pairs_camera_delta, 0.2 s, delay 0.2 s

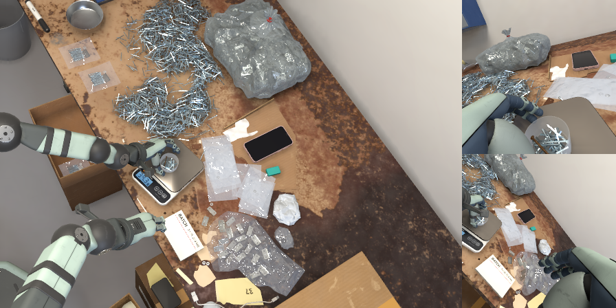R -212 179 1268, -16 40 90, 84 -43 34, 81, tips 13 -10 103, 18 89 104, 3 89 105, -11 90 102. L -180 22 1600, 38 53 76, -44 82 -35, 67, tips 12 0 104, 20 -79 105, 5 -79 105, -8 -33 55. Camera 2278, 15 -40 -90

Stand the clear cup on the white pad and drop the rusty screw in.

R: position x=+0 y=+0 z=+0 rotation rx=+0.0 ry=+0.0 rz=+0.0 | L: position x=+0 y=+0 z=+0 grip=-2 thumb thumb_x=+0 thumb_y=-2 thumb_z=+0 index index_x=+0 index_y=+1 index_z=+0 middle middle_x=+0 middle_y=+2 middle_z=+0 ring ring_x=+0 ring_y=+0 ring_z=-1
